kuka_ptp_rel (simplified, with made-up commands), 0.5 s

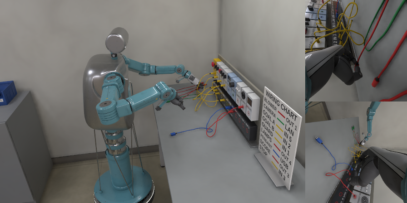R joints 106 98 -90 124 118 -47 -87, 441 -341 229, 67 1 -74, -1 100 0, 15, tips 17 26 106, 17 68 108, 6 43 74. L joints 55 40 -44 74 60 -39 -62, 688 300 39, 61 28 -74, -42 91 0, 2, tips 18 -35 106, 19 -58 108, 6 -44 63. Torso joints 274. Base. Camera 221 -1659 921, 4 90 -44, 99 -8 -9

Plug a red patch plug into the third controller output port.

R: PTP_REL {A1 -0.01, A2 0.01, A3 -0.01, A4 -0.02, A5 0.03, A6 0.00, A7 -0.05}
R: GRIP(14.8)
L: PTP_REL {A1 -0.74, A2 11.65, A3 3.34, A4 18.22, A5 10.45, A6 -8.34, A7 -1.83}
L: GRIP(0.0)
L: SET_thumb({thumb_x 1.1, thumb_y -4.4, thumb_z -2.0})
L: SET_index({index_x 1.3, index_y 3.4, index_z -2.1})
L: SET_middle({middle_x 0.0, middle_y 0.0, middle_z 1.2})
